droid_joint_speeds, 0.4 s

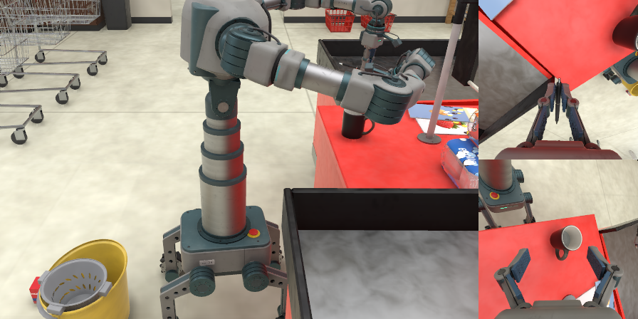R joints 82 31 -82 88 -63 73 64, 476 -12 869, -33 58 -74, 33 81 49, 96. L joints 100 41 -98 79 -87 91 -14, 579 280 885, -7 8 -99, -78 -62 0, 11. Torso joints 282. Base. Camera -84 -1236 1405, 10 86 -50, 99 -12 -1

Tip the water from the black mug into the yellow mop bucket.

[-0.04, -0.17, -0.15, -0.22, 0.06, -0.26, 1.04, 0.00, 0.00, 0.00, 0.00, 0.00, 0.00, 0.00, 0.00, 1.00, 0.000, 0.000, 0.000, 0.000]
